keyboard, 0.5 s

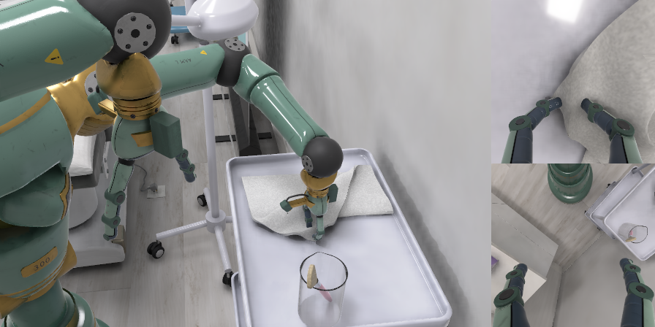R -89 311 359, 0 100 0, 63 0 78, 83, tips 0 -50 96, 0 49 97. L 113 672 688, -3 100 6, -29 -6 95, 15, tips 0 12 97, 0 -14 96. Camera 1535, -1 60 80, 100 1 0

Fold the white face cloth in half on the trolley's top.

L> x15 thumb 0 -8 0 index 0 6 0
